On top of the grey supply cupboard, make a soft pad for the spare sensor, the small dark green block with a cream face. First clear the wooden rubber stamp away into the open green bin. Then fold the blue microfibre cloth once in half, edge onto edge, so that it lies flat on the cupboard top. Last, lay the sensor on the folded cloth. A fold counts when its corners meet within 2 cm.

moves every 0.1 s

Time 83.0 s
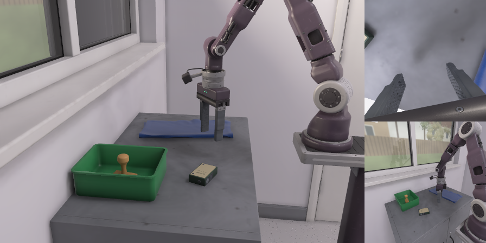C520 R521599487500600500451499587070e561485481

R491501452499480500505
R491501452500480500500
R491502452500480500500
R491502452499479500500
R492501454499480500500
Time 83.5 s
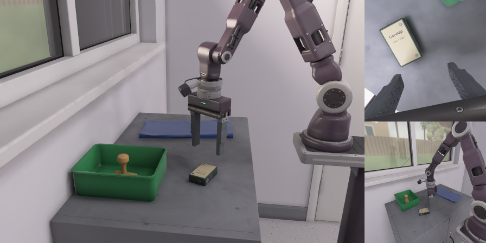C520 R517600463500600501424499565075e557485472

R492501457499481500500e488506491
R494501468499487500500
R496501483499493500500
hold
hold
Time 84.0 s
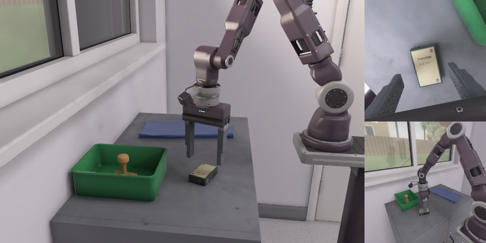C520 R515600450500600501412500548075e553487468

hold
hold
R498515500
R497529501
R498532500
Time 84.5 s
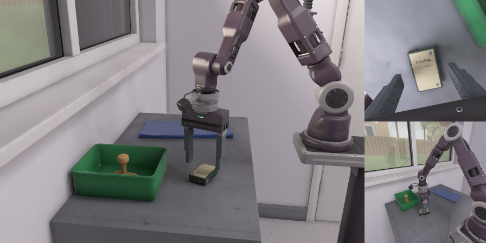C520 R514606451500600500413500549075e549490468

R499525500
R499514500
hold
hold
R500500500500501500460
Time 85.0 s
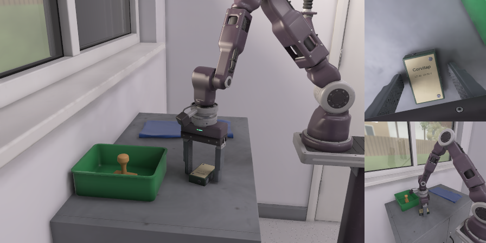C520 R513613450500600500413500549075e544493465

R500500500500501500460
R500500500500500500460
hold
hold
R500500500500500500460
